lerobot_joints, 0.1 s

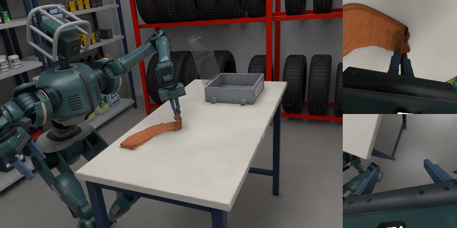R joints 140 101 -114 115 -77 93 -22, 361 -419 932, 32 28 -90, 66 -75 0, 110. L joints 127 40 -125 106 -73 77 13, 461 217 882, 8 11 -99, 66 74 14, 6. Torso joints 246. Base. Camera 1259 -849 1410, -57 73 -37, 81 58 -11
{"right_j1.pos": 140.3, "right_j2.pos": 100.5, "right_j3.pos": -114.4, "right_j4.pos": 114.9, "right_j5.pos": -76.8, "right_j6.pos": 93.0, "right_j7.pos": -21.7, "right_grip.pos": 100, "left_j1.pos": 126.9, "left_j2.pos": 40.3, "left_j3.pos": -125.4, "left_j4.pos": 105.6, "left_j5.pos": -73.3, "left_j6.pos": 76.9, "left_j7.pos": 13.4, "left_grip.pos": 6, "t1.pos": 245.6, "forward.pos": 0.0, "left.pos": 0.0, "turn_left.pos": 0.0}

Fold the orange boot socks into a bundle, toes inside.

{"right_j1.pos": 140.3, "right_j2.pos": 100.5, "right_j3.pos": -114.4, "right_j4.pos": 114.8, "right_j5.pos": -76.7, "right_j6.pos": 93.1, "right_j7.pos": -21.7, "right_grip.pos": 100, "left_j1.pos": 130.9, "left_j2.pos": 32.5, "left_j3.pos": -127.1, "left_j4.pos": 113.7, "left_j5.pos": -78.7, "left_j6.pos": 77.5, "left_j7.pos": 32.2, "left_grip.pos": 5, "t1.pos": 244.8, "forward.pos": -0.2, "left.pos": 0.1, "turn_left.pos": 0.0}
